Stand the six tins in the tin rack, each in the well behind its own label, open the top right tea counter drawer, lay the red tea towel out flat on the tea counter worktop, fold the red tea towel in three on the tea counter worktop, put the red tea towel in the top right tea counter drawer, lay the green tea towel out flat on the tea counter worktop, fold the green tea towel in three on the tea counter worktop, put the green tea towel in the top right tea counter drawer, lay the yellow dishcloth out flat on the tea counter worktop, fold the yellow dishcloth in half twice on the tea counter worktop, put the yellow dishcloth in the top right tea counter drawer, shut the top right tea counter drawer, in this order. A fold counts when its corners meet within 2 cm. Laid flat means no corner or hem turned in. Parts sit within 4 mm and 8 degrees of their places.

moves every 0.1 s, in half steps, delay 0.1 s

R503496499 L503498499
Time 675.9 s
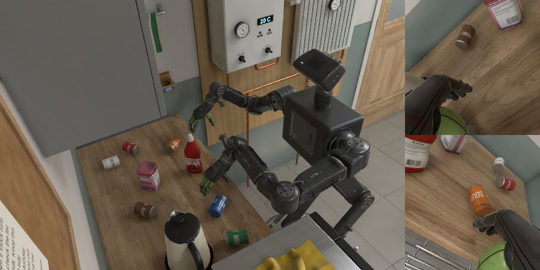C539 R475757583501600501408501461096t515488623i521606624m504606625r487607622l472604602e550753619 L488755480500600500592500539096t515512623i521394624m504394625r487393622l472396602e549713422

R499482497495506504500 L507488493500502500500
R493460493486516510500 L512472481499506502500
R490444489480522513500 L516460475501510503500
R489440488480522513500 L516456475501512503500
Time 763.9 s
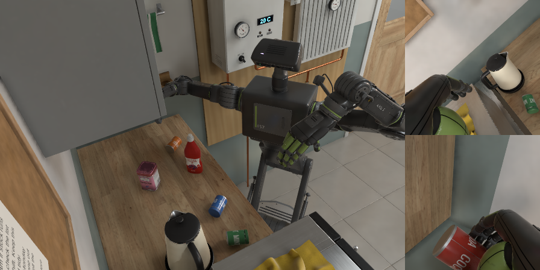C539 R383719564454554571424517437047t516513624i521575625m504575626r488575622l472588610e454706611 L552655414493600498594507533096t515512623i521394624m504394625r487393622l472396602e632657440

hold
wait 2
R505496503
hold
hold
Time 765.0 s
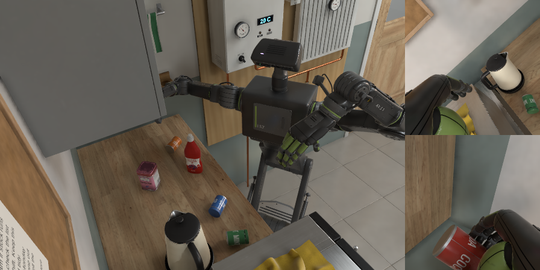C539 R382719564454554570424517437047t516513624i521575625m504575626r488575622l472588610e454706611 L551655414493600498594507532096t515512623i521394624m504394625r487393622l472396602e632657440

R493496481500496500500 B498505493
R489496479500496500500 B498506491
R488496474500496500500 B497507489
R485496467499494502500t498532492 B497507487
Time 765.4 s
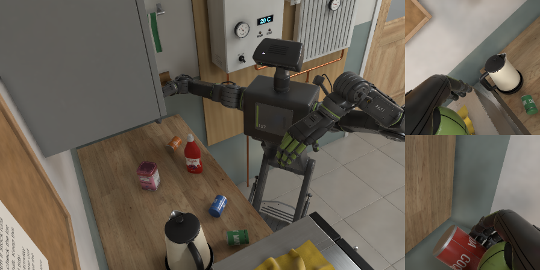C539 R383719564454554570424517437047t516513624i521575625m504575626r488575622l472588610e455703610 L551655414493600498595507530096t515512623i521394624m504394625r487393622l472396602e632657438

R482496465499494502500 B497508485
R478496463500494500500 B496509484
R477496457500492500500 B495510483
R476494455500492500500 B495511482
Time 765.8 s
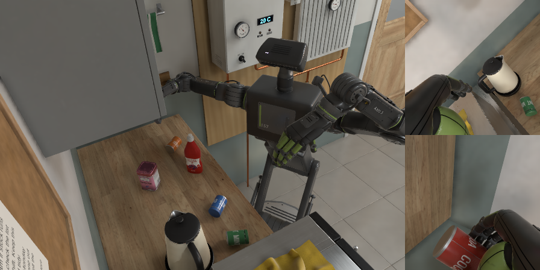C539 R382719564454554570424517437047t514513624i521575625m504575626r488575622l472588610e458700610 L549655414493600499597507525096t515512623i521394624m504394625r487393622l472396602e632657435

R476494452499492502500 B495512480
R473496448499490502500 B495513479
R470496446500490500500t501533492i500482496r500494498 B495513478
R468496445500490500500 B495513477
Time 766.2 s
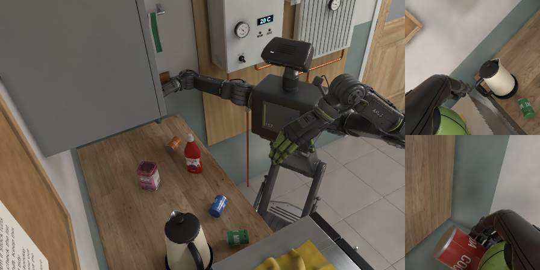C539 R383719564454554570424517437047t514513624i521575625m504575626r487575622l472588610e462696608 L547655415493600499598507519096t515512623i521394624m504394625r487393622l472396602e631657430

R468496442500490500500 B494514476
R469496443499490502500r500495499 B494514476
R471494442501490503500 B494514476
R469494440499490502500e476478452 B494514476
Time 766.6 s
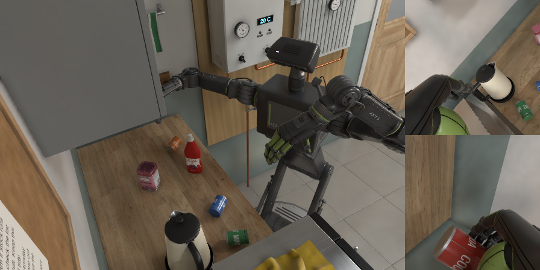C539 R383719564454554571424517437047t515513624i521575625m504575626r487575621l472588610e468692605 L544655416493600500599507512096t515512623i521394624m504394625r487393622l472396602e629657425

R467496439500488500500e475474449 B494515476
R469494440500488500500 B494515476
R469496440500490500500 B495514476
R468496442499490502500 B495514476
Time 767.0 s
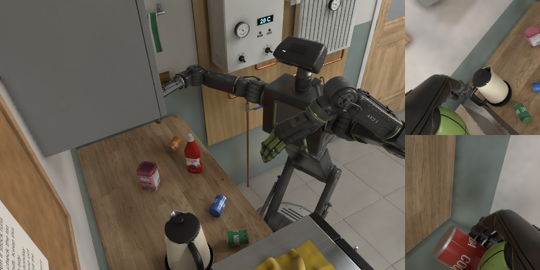C539 R383719563454554571424518437047t515513624i522575625m504575626r487575621l472588610e474687600 L542655416493600500600507505096t515512623i521394624m504394625r487393622l472396602e627657419

R469496443499490502500 B494514477
R472496447500490500500 B494513478
R473494448499490502500 B495512479
R474496451499492502500t502533493e482488446 B495512479
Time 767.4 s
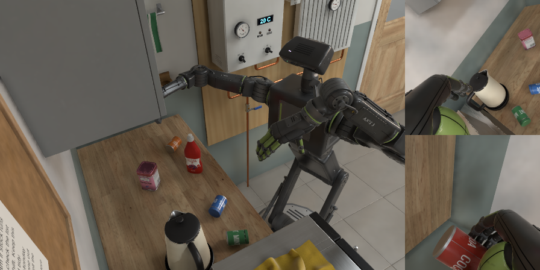C539 R383719564453554570425517437047t515513624i522575625m504575626r487575621l472588610e479686595 L540655418493600501600507498096t515512623i521394624m504394625r487393622l472396602e625657415

R476496452500492500500 B495512480
R478494456500492500500 B496511482
R480496460499492502500 B496510484
R481496462501494503500 B496509485
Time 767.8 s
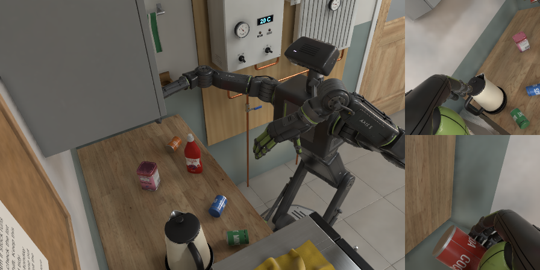C539 R383719563453554570425517437047t515513624i522575625m504575626r487575621l472588610e484684590 L538655418493600501599507492096t515512623i521394624m504394625r487393622l472396602e623657411

R482496468500494500500 B497508486
R486496473500494500500 B497507488
R487498475 B497506490
R492496479500496500500 B498505492
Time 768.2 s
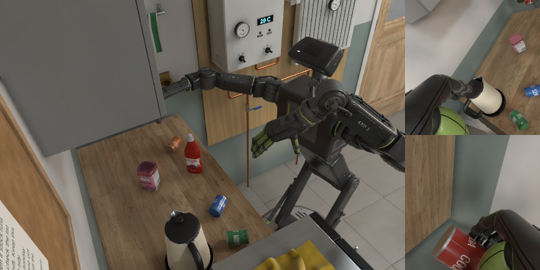C539 R383719564454554570424517437047t515513624i522575625m504575626r487575621l472588610e487685585 L537655419493600501599507489096t515512623i521394624m504394625r487393622l472396602e622657408

R495494485 B499503493
R496496491 B499502495
R499498494
R501498498 B500501499
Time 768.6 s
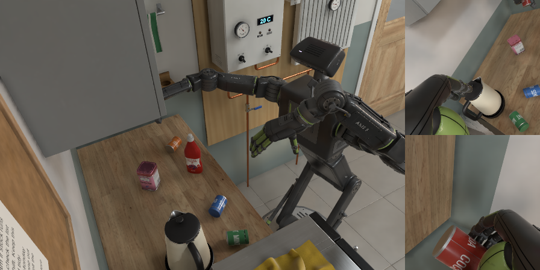C539 R383719564454554570424517437047t515513624i522575625m504575626r487575621l472588610e488685583 L537655419493600501599507487096t515512623i521394624m504394625r487393622l472396602e621657408

hold
hold
hold
hold
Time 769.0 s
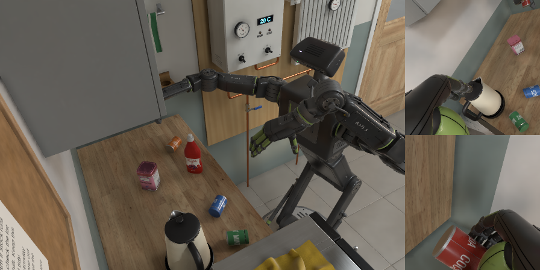C539 R383719564454554570424517437047t515513624i522575625m504575626r487575621l472588610e488685583 L536655419493600501599507487096t515512623i521394624m504394625r487393622l472396602e621657407

R504496500
Re499510497
Re494522494
Re496528495
Re498530496
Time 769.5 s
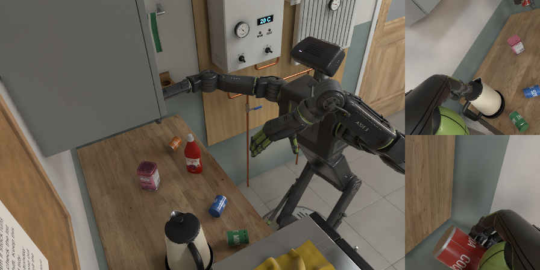C539 R383719563454554570424517437047t515513624i522575625m504575626r487575621l472588610e488689583 L537655419493600501599507487096t515512623i521394624m504394625r487393622l472396602e621657407

Re495528492
Re496530491
Re496532488
Re497528486 Le494502501
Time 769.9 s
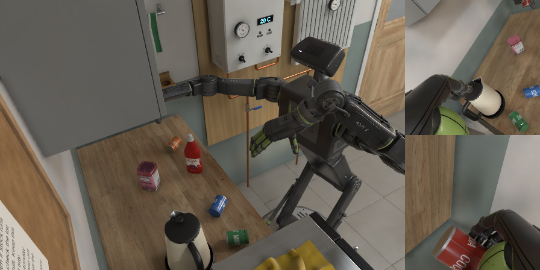C539 R383719564454554570424517437047t515513624i522575625m504575626r487575621l472588610e488695582 L536655419493600501599507487096t515512623i521394624m504394625r487393622l472396602e621657407

Re500528486
R504496500e498528485
Re499530483
Re497526479
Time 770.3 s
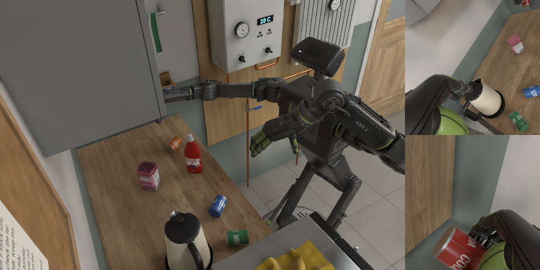C539 R383719564454554570424517437047t515513624i522575625m504575626r487575621l472588610e487701580 L536655419493600501599507487096t515512623i521394624m504394625r487393622l472396602e621657407

Re498522480
Re498522477
Re500526474
R503498499e500526469
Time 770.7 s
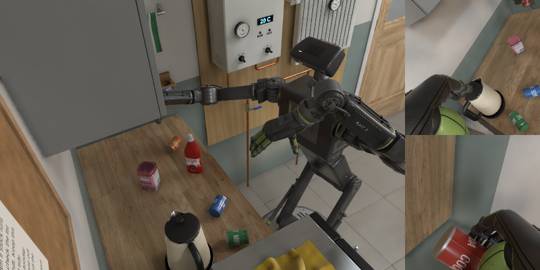C539 R383719564454554570424517437047t515513624i522575625m504575626r487575621l472588610e487707577 L537655419493600501599507487096t515512623i521394624m504394625r487393622l472396602e621657407

Re501524468
Re502520471
Re501518468
R504496500e502518466
